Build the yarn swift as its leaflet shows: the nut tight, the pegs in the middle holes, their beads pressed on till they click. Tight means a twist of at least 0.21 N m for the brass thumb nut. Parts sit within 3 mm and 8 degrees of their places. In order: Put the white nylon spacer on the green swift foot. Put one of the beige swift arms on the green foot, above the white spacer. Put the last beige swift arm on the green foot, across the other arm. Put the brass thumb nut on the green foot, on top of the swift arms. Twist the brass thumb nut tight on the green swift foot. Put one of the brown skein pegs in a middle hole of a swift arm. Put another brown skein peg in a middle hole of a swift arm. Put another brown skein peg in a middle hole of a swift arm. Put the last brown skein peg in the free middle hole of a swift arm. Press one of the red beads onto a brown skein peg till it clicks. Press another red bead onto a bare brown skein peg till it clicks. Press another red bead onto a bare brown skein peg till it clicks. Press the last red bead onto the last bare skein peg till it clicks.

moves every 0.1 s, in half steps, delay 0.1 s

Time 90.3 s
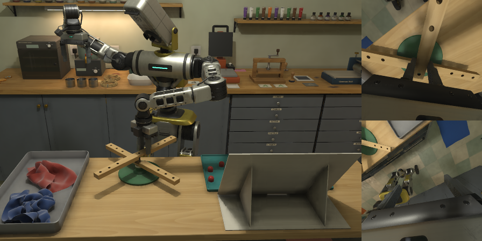C524 R383590618500600500403500525110e363567679 L467666548500600500576500434029e537599557

L500510500
L500510500
L500512500
L500512500
L500510500
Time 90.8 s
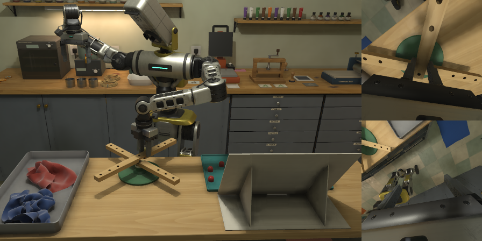C524 R383590618500600500403500525110e363567679 L467669548500600500576500434029e537600557

L500508500
hold
hold
hold
L499502499
L499504499
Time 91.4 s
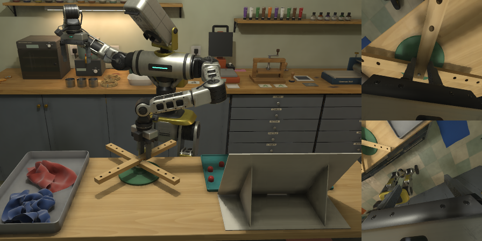C524 R383590618500600500403500525110e363567679 L467671548500600500576500434029e537601557

L500506500
L500508500
hold
hold
hold
